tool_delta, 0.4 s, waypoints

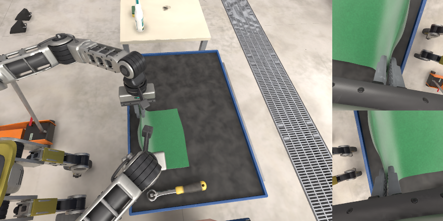R -43 578 123, -5 95 31, 99 0 16, 5. L -69 579 287, 4 97 -24, -99 0 -16, 7. Camera 648, 4 89 46, 100 -4 0

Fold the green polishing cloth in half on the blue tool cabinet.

R501512500500500500495 L497488499500500500501
